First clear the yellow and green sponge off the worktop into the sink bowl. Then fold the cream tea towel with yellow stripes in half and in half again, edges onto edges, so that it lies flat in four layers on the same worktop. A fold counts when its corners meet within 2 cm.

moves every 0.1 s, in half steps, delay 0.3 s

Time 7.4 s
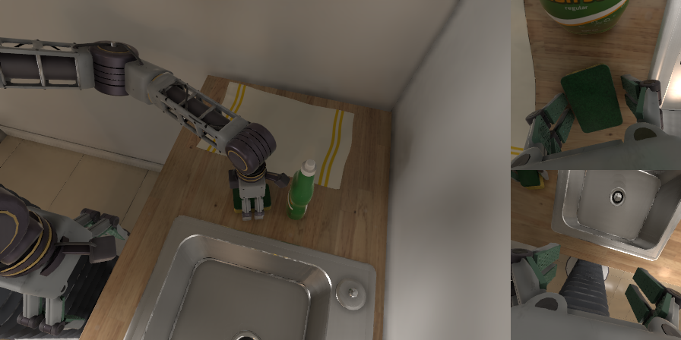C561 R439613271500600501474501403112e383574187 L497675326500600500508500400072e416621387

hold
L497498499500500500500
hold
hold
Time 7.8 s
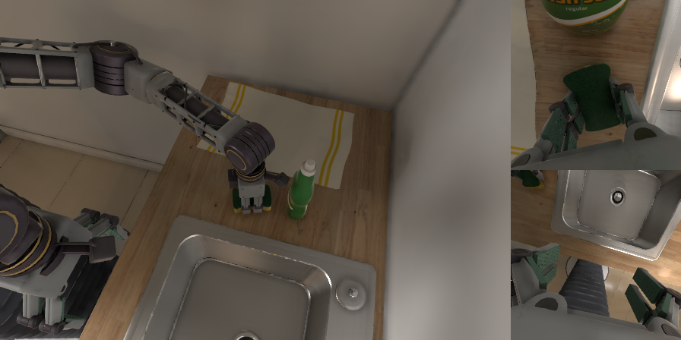C561 R439613271500600501474501403112e383574187 L497674326501600500508500400048e416621387

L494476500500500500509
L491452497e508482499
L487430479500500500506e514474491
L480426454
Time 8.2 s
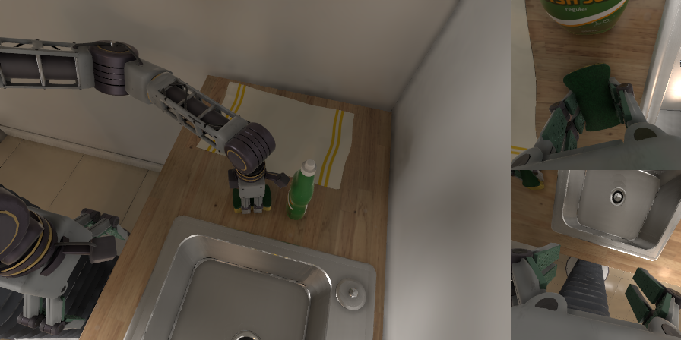C561 R439613271500600501474501403112e383574187 L497674326500600500508500400047e416621387

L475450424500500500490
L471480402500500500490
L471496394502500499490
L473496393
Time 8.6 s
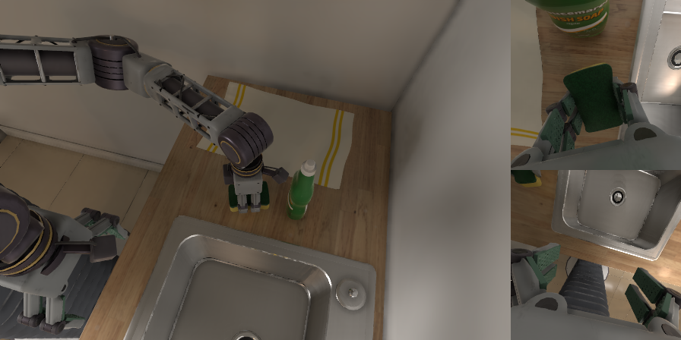C561 R439613271500600501474501403112e383573187 L494661320501600500508500400055e419617384

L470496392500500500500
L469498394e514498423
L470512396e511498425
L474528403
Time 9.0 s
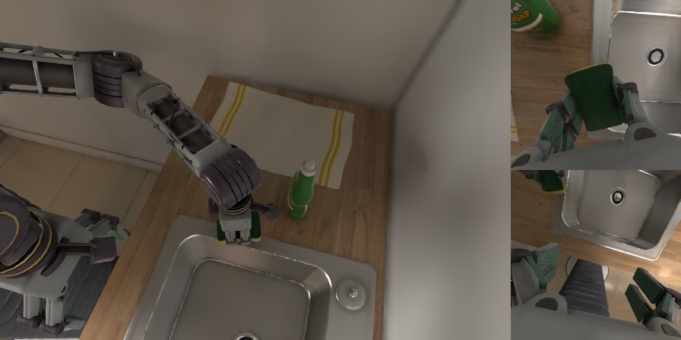C561 R439613270500600501474501403112e383574187 L489660300501600501508501400056e422619373

L480558429
L488586458
L494602483
L497606497
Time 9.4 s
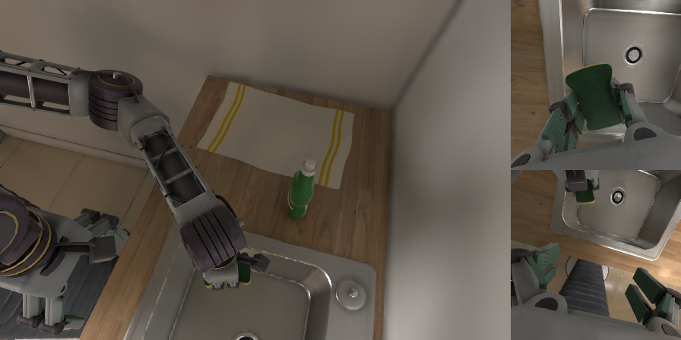C561 R439613270500600501474501403112e383574188 L483665275500600501508501400048e424620355

L499606504497500499508
L499606504e485530480
L499596503e487522479
L499582503
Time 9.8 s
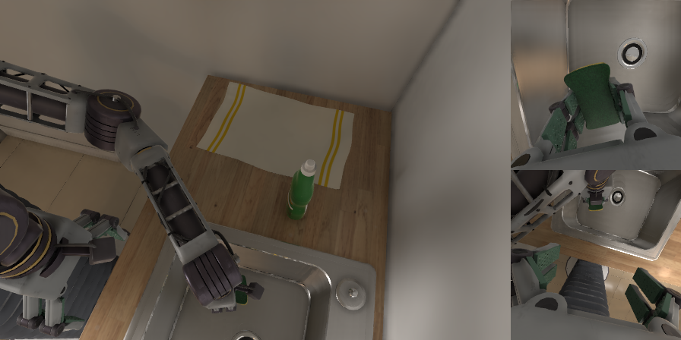C561 R439613270500600501474501403112e383574187 L482684271500600501508501400048e421627351

L499566503
L499548503
L497540505
L497534503500500500531
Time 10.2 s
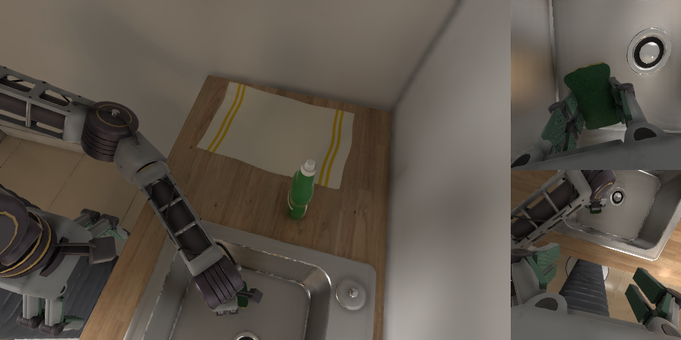C561 R439613270500600501474501403112e383574187 L482708271500600500508500400049e417633346

L499520503
hold
hold
hold
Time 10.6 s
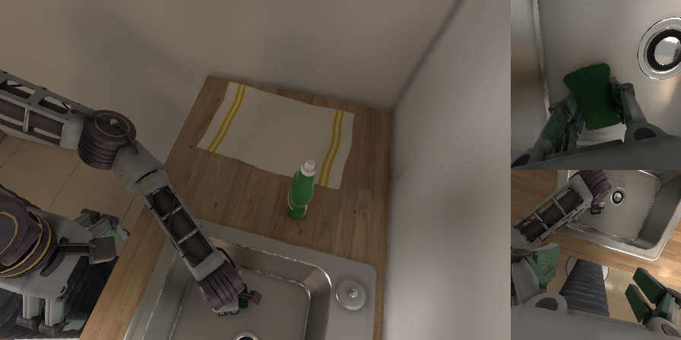C561 R439613270500600501474501403112e383574187 L482716271500600500508500400051e416635344

hold
hold
hold
hold
hold
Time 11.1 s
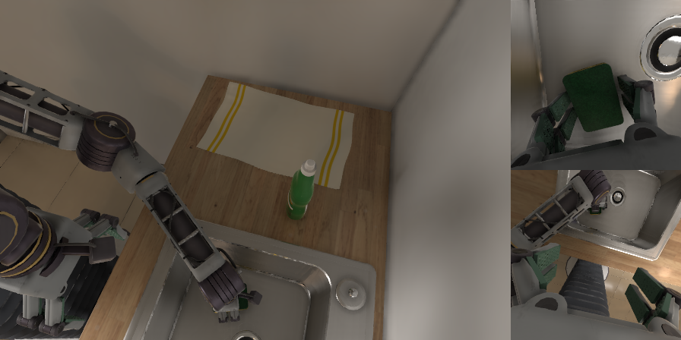C561 R439613270500600501474501403112e383574187 L482717271500600500508500400080e415636344

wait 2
L499474503
L498450501
L498422501
L496404501
L496390501e520464516
L496388499e521460512
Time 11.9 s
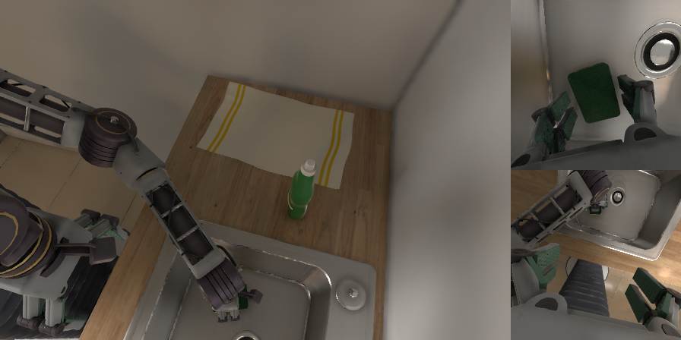C561 R439613270500600501474501403112e383574187 L482710272500600500508500400080e416635346

L498386501
L496390501
L499388509
L501392521502502499500
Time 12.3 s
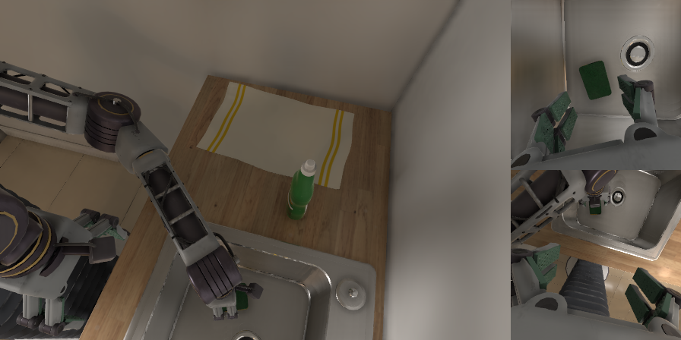C561 R439613270500600501474501403112e383574187 L482684272501600500508500400080e421627353

L503408547501508496500
L508428575500514494500e504474564
L513456595499518492500e498482581
L514478605499520492500e487490589
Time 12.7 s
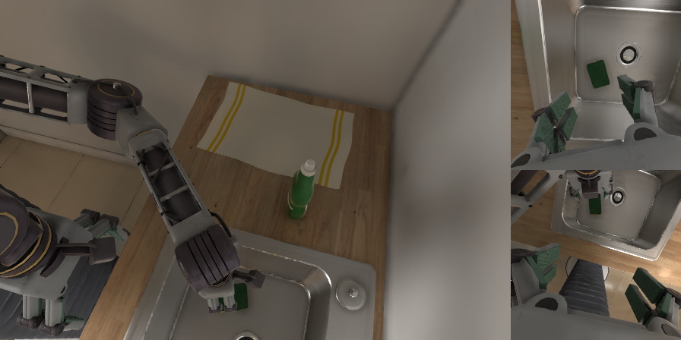C561 R439613270500600501474501403112e383574187 L483662277503600500506500400080e424620358

L513492609499520492500
L515490609499520490500
L515492607499520490500
L514492605499520492500
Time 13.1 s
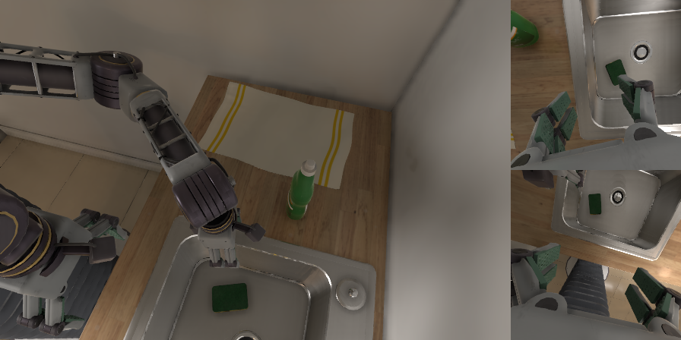C561 R439613271500600501474501403112e383574187 L486657299509600498491499400080e421618379

L518494606501520491500
L526494603501520489500
L537496597497516486500e467484558
L550498593496508482500e468482551
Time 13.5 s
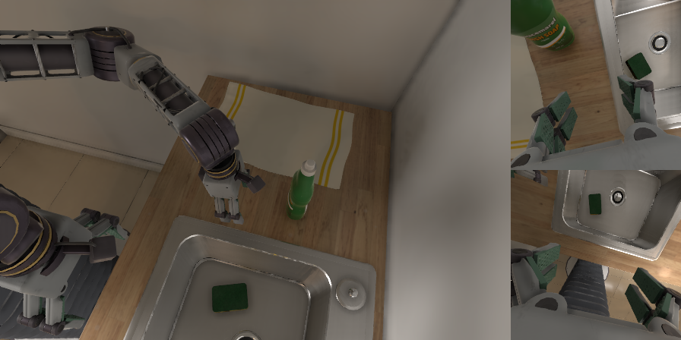C561 R439613271500600501474501403112e383574187 L490656319515599495478499403080e415617393

L562500585495504479500e475494534
L575502572492502477496e485500518
L589504552492500475500
L597506531492498475482
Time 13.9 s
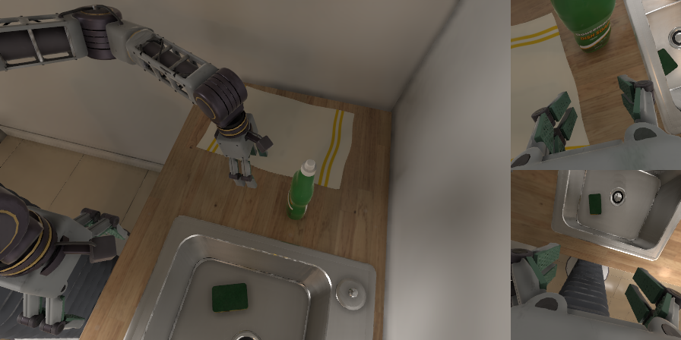C561 R439613271500600501474501403112e383574187 L501656343528595490468500405080e406613409

L600510502494498477500
L601510479496498480475
L600510458497500484500
L595508451495500485478
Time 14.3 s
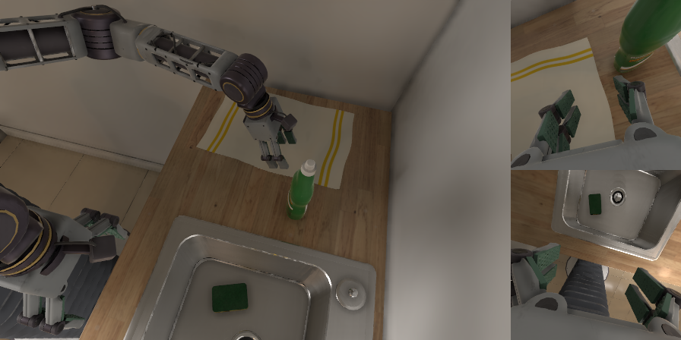C561 R439613271500600501474501403112e383574187 L523658351543589485468500405059e408615406

L581506452496498487500
L567504461498498488500
L558502466498500488493
L549502469499500490500
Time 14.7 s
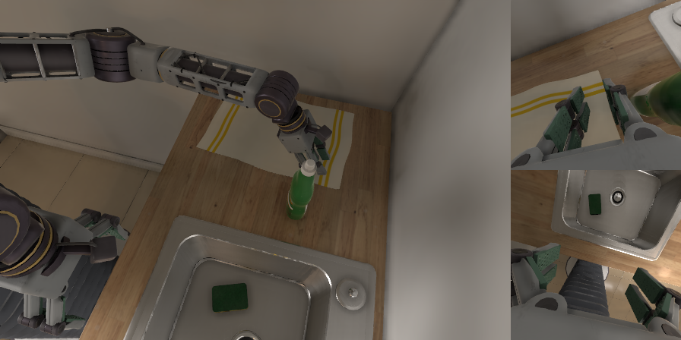C561 R439613271500600501474501403112e383574187 L544662343551584482468499405029e418616387

L535500473497498492500
L516498484
hold
hold
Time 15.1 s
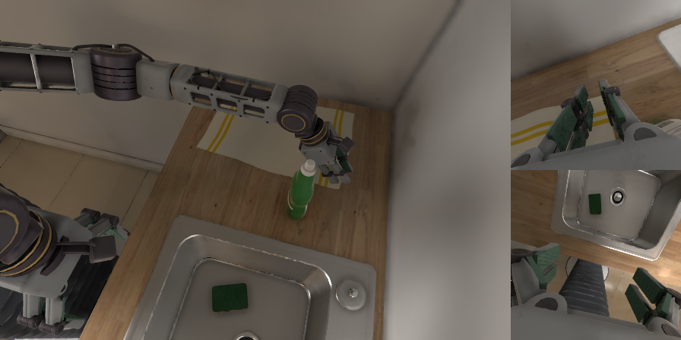C561 R439613271500600501474501403112e383574187 L554663338556581481467500405022e423614375

hold
hold
L494496496
L494494494
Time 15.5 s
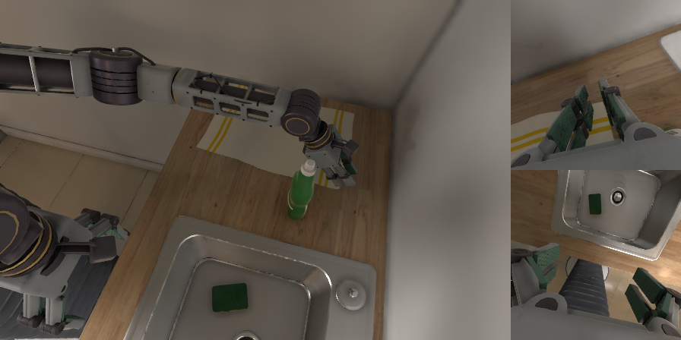C561 R439613271500600501474501403112e383574187 L556663337557580481468500405022e424613371

L492494494
hold
hold
hold
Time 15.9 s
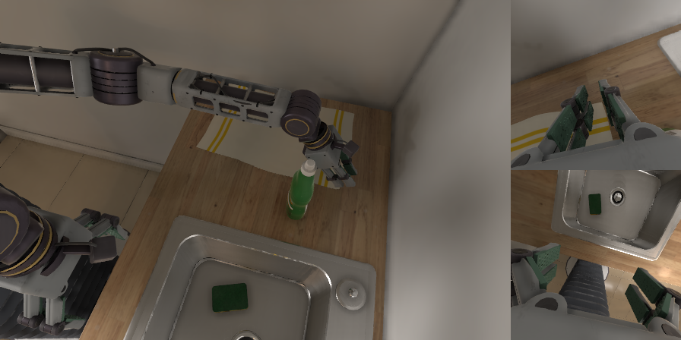C561 R439613271500600501474501403112e383574187 L556663336557580481468500405022e424613371

L496512501500498500500
L497528503500496500500
L497534503
L496528499
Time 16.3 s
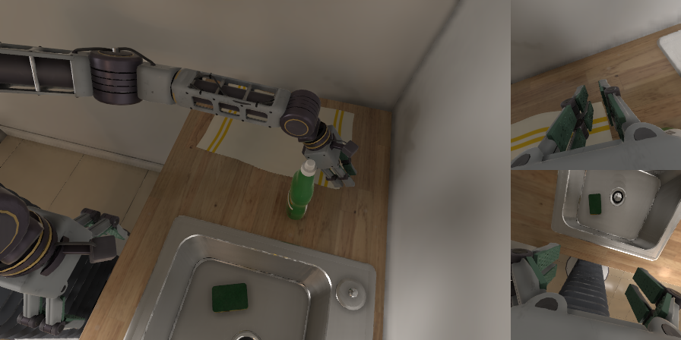C561 R439613271500600501474501403112e383574187 L556664336557580481469500405022e424614371

L495524497
L494516500
L494506500
hold
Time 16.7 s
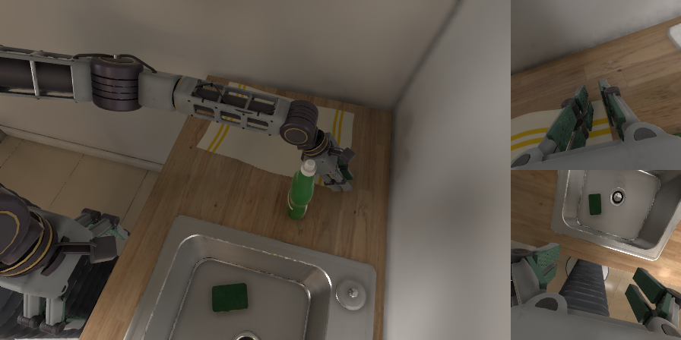C561 R439613271500600501474501403112e383574187 L556672337557580482470500405022e424616368

hold
hold
L494500502500498500493
L496500506500498500487
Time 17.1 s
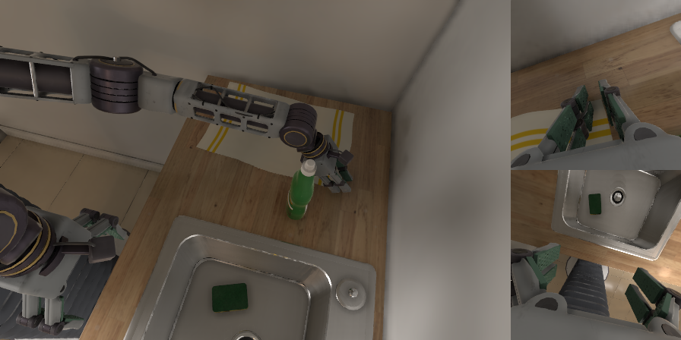C561 R439613271500600501474501403112e383574187 L556673337558580482470500405022e424616367

L496500508
L497500505500500500495
L496500508
L496498506500500500495
hold
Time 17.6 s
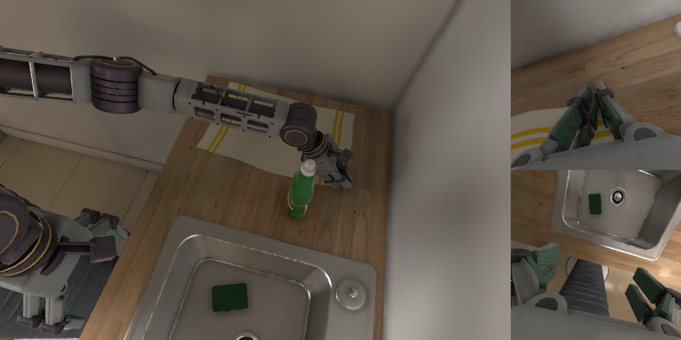C561 R439613271500600501474501403112e383574187 L557673338558580482471500404005e424616367

L494498502
hold
hold
hold
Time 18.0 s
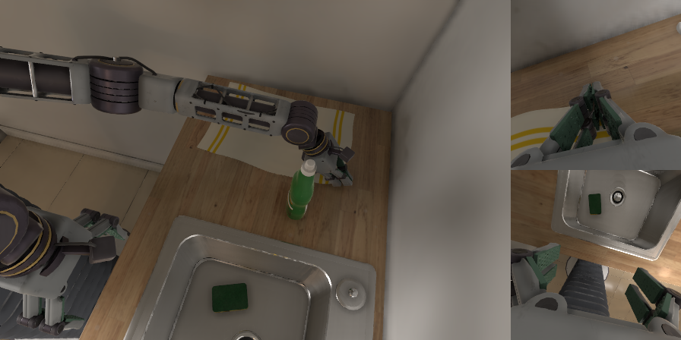C561 R439613271500600501474501403112e383574187 L557673339558580482471500404002e424615366

L486478503
L477456506501500504500e496490533
L465436510502502506500
L455422511503502508500
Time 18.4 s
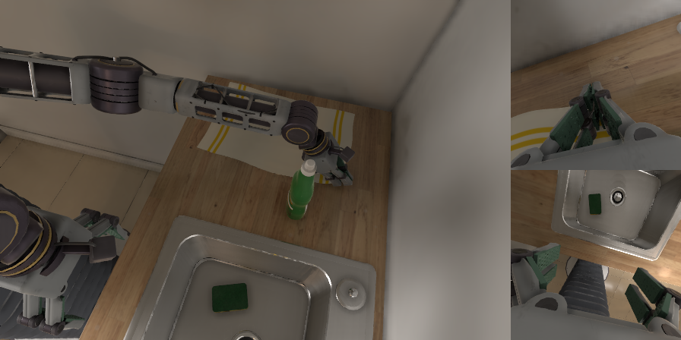C561 R439613271500600501474501403112e383574187 L557673339558580482471500404002e424615366

L444416515503500509500
L436418515504500511500
L438430516504504511500
L446444514501506510500
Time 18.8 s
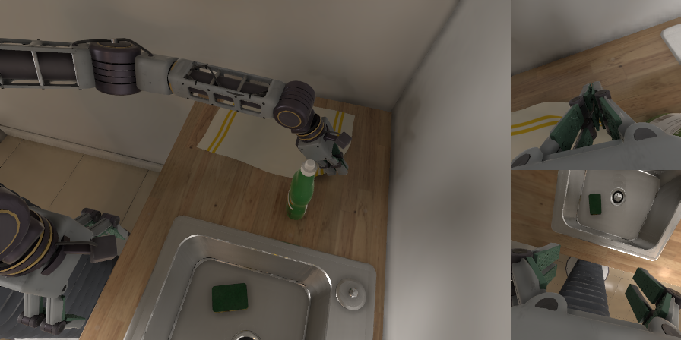C561 R439613271500600501474501403112e383574187 L550660342555582484471501404002e422614379

L454458509501514508500
L462468506503526508500
L466470505504534507500
L466470505504536505500
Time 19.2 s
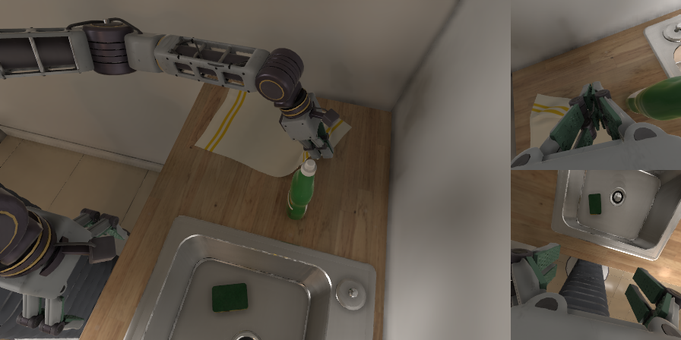C561 R439613271500600501474501403112e383574187 L537646345548586483466500406002e417611393

L464472506502534506500
L464474506502534506500
L464474506504534505500
L461474504506536504500e503484503
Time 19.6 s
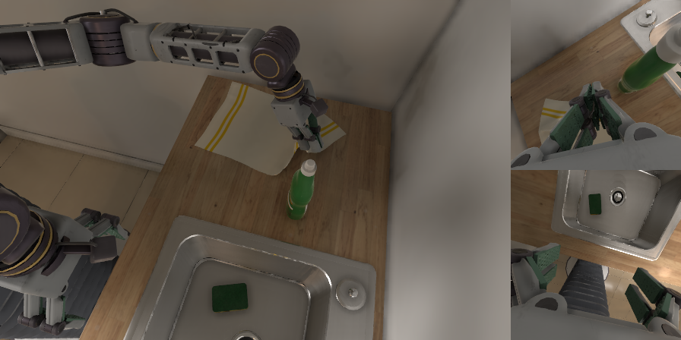C561 R439613271500600501474501403112e383574187 L531641347540588476446501416002e416610396

L461476504506536504500e503482503
L464476506506534504500
L463480504504534505500
L462480506506534504500
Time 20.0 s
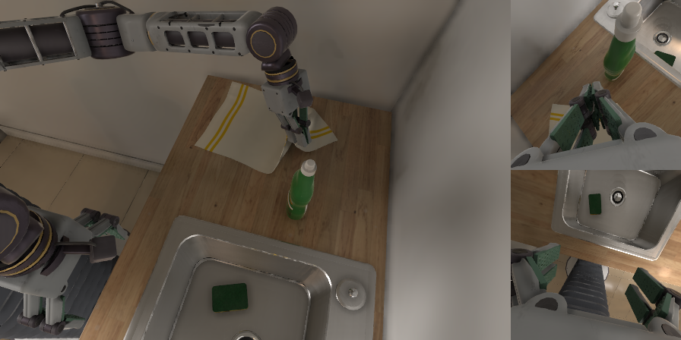C561 R439613271500600501474501403112e383574187 L523636348528591469424501435002e414606400

L462482506506534504500
L462484506505534503500
L462488506505534503500
L462490506505534503500
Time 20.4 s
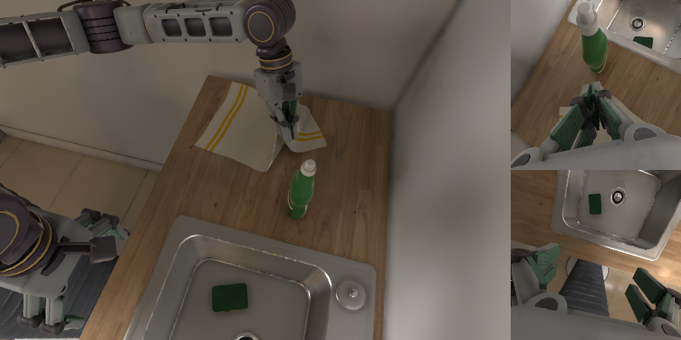C561 R439613271500600501474501403112e383574187 L515633350517593466410501456002e413605402

L462496506505534503500
L460502507503534501500
L458508508500534500500
L459512510500534500500
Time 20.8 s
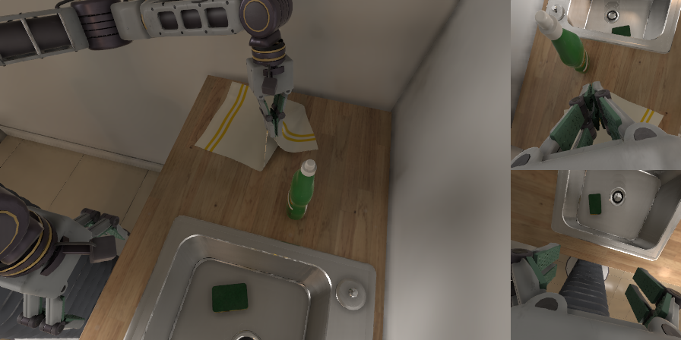C561 R439613271500600501474501403112e383574187 L508631352507594466402501481001e412604404

L461516509500534500500
L463516508501534502500
L463518508501534502500
L461518509500534500500
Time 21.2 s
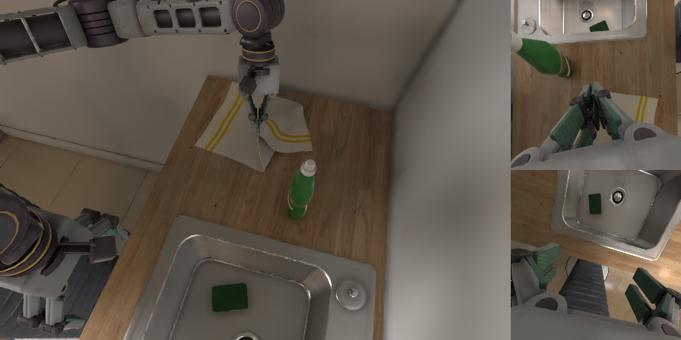C561 R439613271500600501474501403112e383574187 L500634354499594466400501507001e409606408

L459520510500534500500
L461518511500534500500e492500509
L463520510501534502500
L463520510502536499500
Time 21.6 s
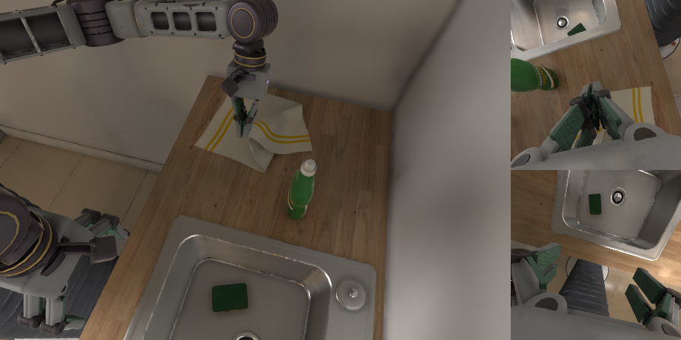C561 R439613271500600501474501403112e383574187 L493639356491594467404501529001e407607410

L461524511502536499500
L463522510500534500500
L463524510501534502500
L461524511501534502500
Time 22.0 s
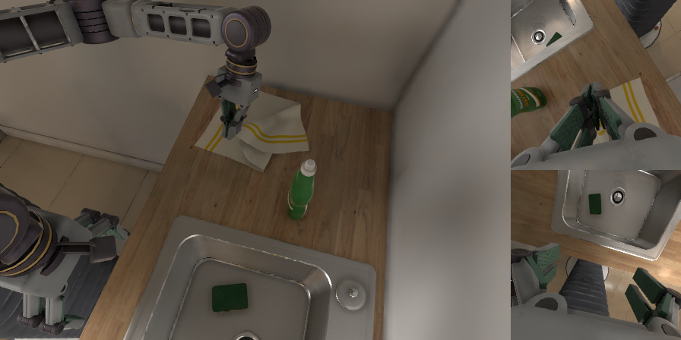C561 R439613271500600501474501403112e383574187 L485644358483594471415501553001e404607413

L462526513500534500500
L462528513500534500500
L462530513500534500500
L461532511502532499500
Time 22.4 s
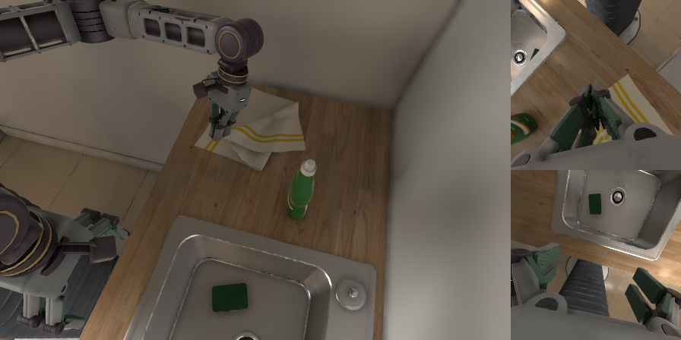C561 R439613271500600501474501403112e383574187 L477650361475594477432500573001e401608416

L460536511502530499500
L456540515501530502500
L460538513501526502500
L466534511500520500500
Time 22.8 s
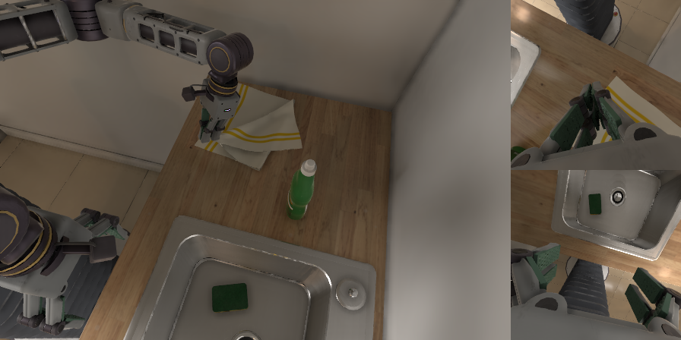C561 R439613271500600501474501403112e383574187 L468659364471594485454500589001e396609420

L477522506500514500500
hold
hold
hold
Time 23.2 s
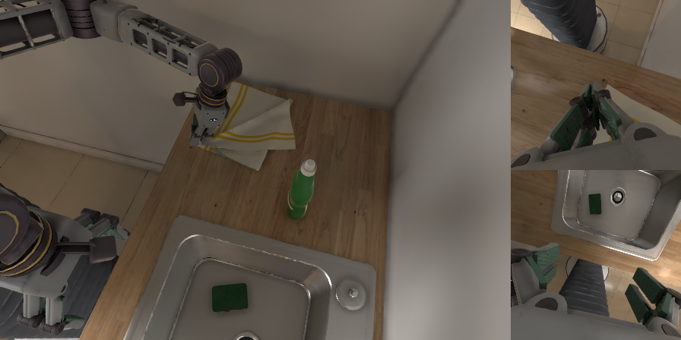C561 R439613271500600501474501403112e383574187 L461667367468594489469500595001e392609423

hold
L498496501
L499496503
hold
hold
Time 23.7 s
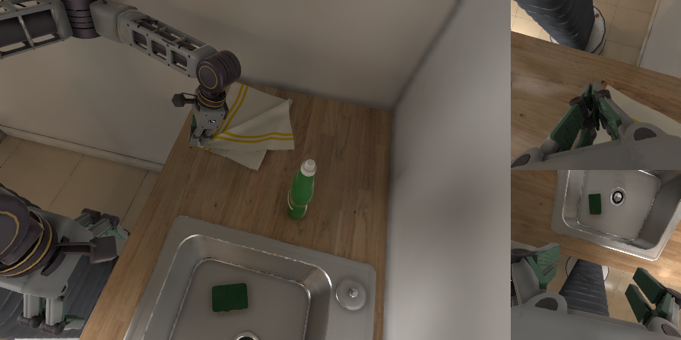C561 R439613271500600501474501403112e383574187 L461667367468594490469500595001e392609423

L487508504
L476520510
L471526514
L473522513500500500521
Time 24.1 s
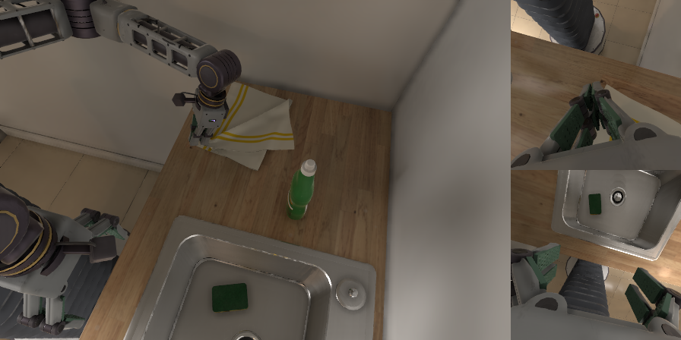C561 R439613271500600501474501403112e383574187 L462667367468594490469500595001e391609424

L484510508
hold
hold
hold
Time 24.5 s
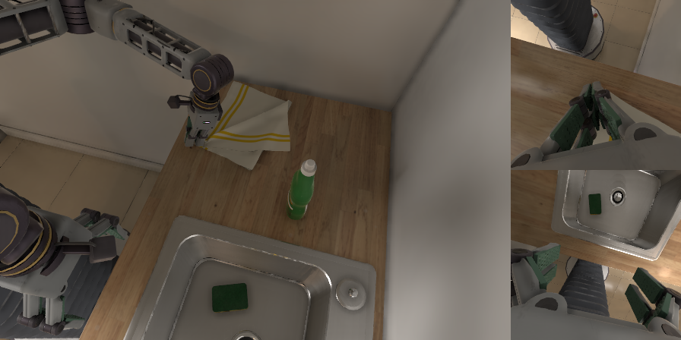C561 R439613271500600501474501403112e383574187 L456673371468594490469500595006e387608427

hold
hold
L496474499
L497452499
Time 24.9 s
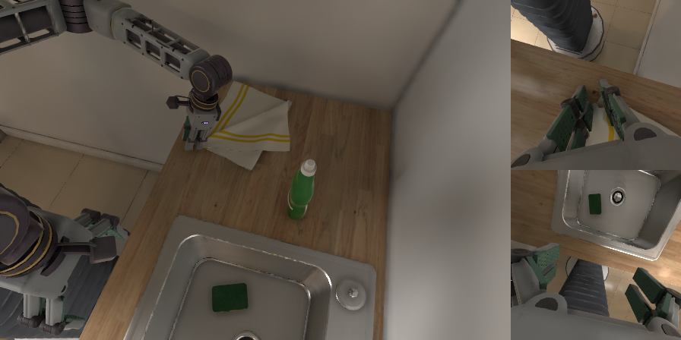C561 R439613271500600501474501403112e383574187 L456673370467594490469500595023e388608427

L504442499
L508448497500498500500
L514462497502488499500e513492494
L515478499504476501500e514498491
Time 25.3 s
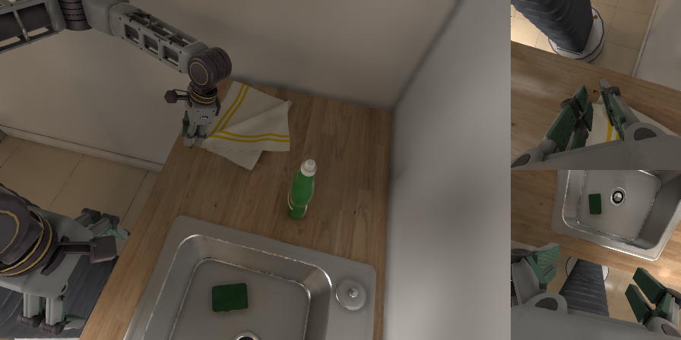C561 R439613271500600501474501403112e383574187 L457665371468594490469500595023e388606427

L516488499504468501500e510504492
L518494498506464500500
L523496499506464500500
L525496498506464500500
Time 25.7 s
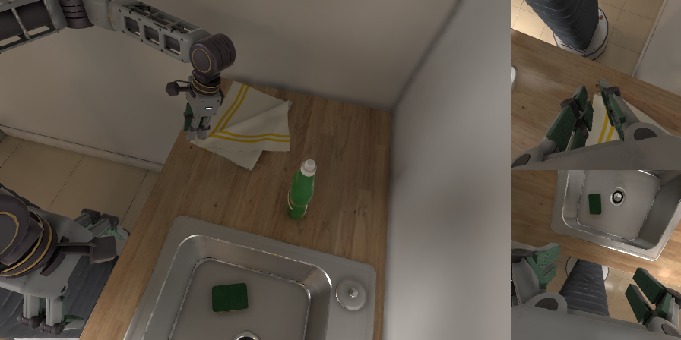C561 R439613271500600501474501403112e383574187 L461660370469594487455498589023e389605426

L525500498506466500500
L525500498506466500500
L525500500504466501500
L527498499506464500500
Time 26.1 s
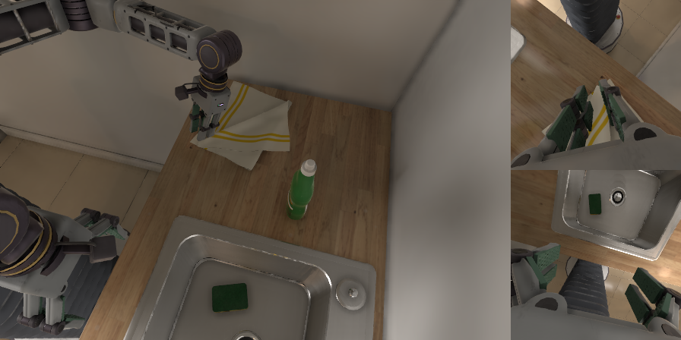C561 R439613271500600501474501403112e383574187 L466660370473595484433493574023e391606425

L527498499506464500500
L525498498506466500500
L525498498506466500500
L527498497506466500500
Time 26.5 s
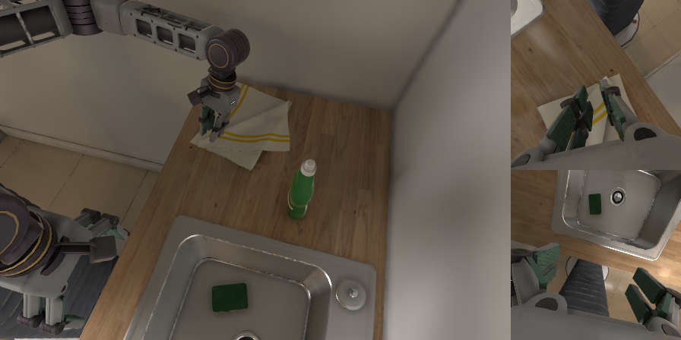C561 R439613271500600501474501403112e383574187 L473661371477595481416490553023e394608422

L527500499506464500500
L525500500506464500500
L525500500506466500500
L525498500506466500500
